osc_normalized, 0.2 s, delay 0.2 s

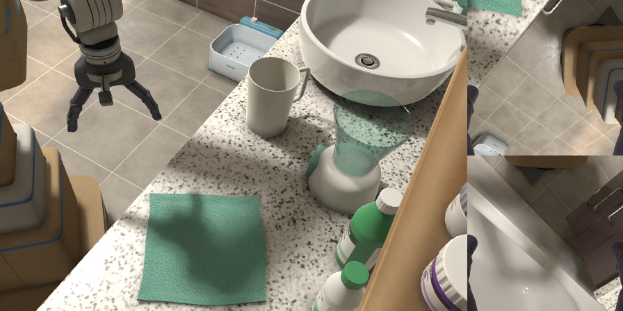R 347 5 980, 0 0 -100, 0 100 0, 126, tips 0 -74 146, 0 74 147. L 262 378 998, 0 0 -100, 0 -100 0, 126, tips 0 75 146, 0 -74 147. Camera 827 410 1583, -59 21 -78, 25 97 7

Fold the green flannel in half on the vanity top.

[0.007, -0.001, -0.074, 0.000, 0.000, 0.000, -1.00, 0.000, 0.000, 0.000, 0.000, 0.000, 0.000, 0.000, 0.000, -0.076, 0.000, 0.000, 0.000, -1.00, 0.000, 0.000, 0.000, 0.000, 0.000, 0.000]
